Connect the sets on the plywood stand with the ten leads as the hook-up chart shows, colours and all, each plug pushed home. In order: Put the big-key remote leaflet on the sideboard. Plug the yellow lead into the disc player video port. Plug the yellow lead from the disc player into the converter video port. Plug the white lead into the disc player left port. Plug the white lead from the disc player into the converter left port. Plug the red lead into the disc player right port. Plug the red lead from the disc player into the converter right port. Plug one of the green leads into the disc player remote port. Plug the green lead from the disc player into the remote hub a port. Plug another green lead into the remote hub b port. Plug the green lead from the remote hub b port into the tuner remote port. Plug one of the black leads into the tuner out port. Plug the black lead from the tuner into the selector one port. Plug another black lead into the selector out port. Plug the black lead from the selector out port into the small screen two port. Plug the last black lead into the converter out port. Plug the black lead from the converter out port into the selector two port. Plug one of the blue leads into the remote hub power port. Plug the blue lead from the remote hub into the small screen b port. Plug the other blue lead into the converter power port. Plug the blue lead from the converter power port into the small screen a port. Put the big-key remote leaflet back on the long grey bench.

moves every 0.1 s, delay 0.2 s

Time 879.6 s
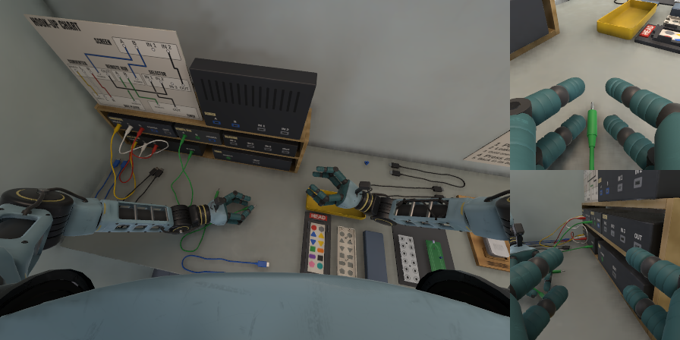C560 R546643322408491539539501592050t519467631i519533631m481533631r481467631e611579269 L493671308589533532533503406016t519516631i519484631m481484631r481516631e402590274 E500560

hold
hold
hold
hold
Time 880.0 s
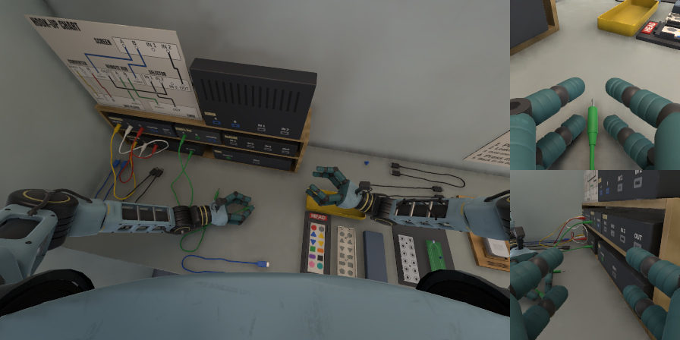C560 R546643322408491539539501592050t519467631i519533631m481533631r481467631e611579269 L493673308589533532533503406016t519516631i519484631m481484631r481516631e404591274 E500560

hold
L499500500
L498501500
hold
L499502499
hold
L500502499t500495500i500505500m500506500r500495500
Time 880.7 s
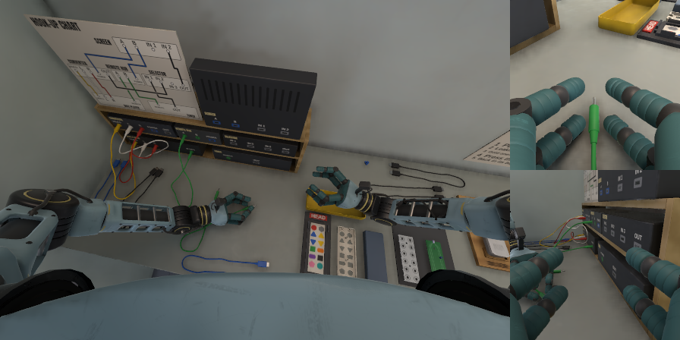C560 R546643322408491539539501592050t519467631i519533631m481533631r481467631e611579269 L493673308589533532533503406016t519516631i519484631m481484631r481516631e404591274 E500560

hold
Lt500495500i500505500r500494500
Lt500495500i500505500m500507499r500494499
L499501499t500495500i500505500m500507499r500494499
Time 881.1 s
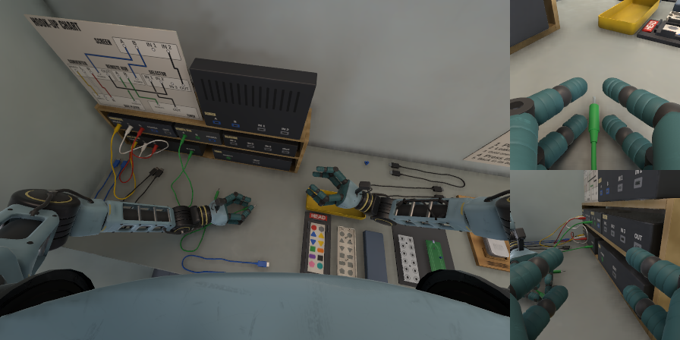C560 R546643322408491539539501592050t519467631i519533631m481533631r481467631e611579269 L493674309589533532533503406009t519512631i519487631m481486632r481514632e404592274 E500560

Lt500495500i500505500m500507499r500493499
Lt500496500i500505500m500502499r500499499
Lt500498499i500504498m500508497r500494497
L500501499t500496497i500507496m500511495r500490495
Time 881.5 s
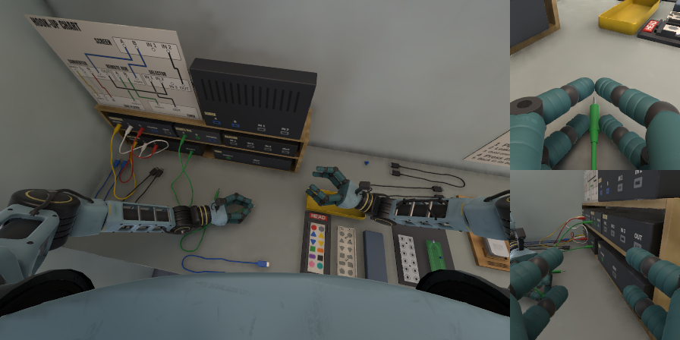C560 R546643322408491539539501592050t519467631i519533631m481533631r481467631e611579269 L493674309589533532533503406000t519507631i519492631m481488632r481511632e404592274 E500560

Lr500490496
hold
hold
hold
